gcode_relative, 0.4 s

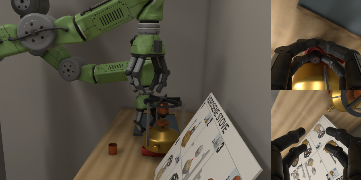R 589 -139 276, 0 0 -100, 80 61 0, 37, tips 19 -27 147, 18 26 147, -18 26 146, -18 -26 146. L 583 106 44, 7 -14 -99, 90 44 0, 0, tips 18 8 142, 18 -4 141, -18 -17 146, -18 17 146. Base. Camera 622 -833 427, -9 97 -22, 99 10 2

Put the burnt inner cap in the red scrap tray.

T1 G91 G1 X0.0 Y0.0 Z0.0 A0.0 B0.0 C0.0 S37.2
T2 G91 G1 X-0.2 Y-0.3 Z-1.3
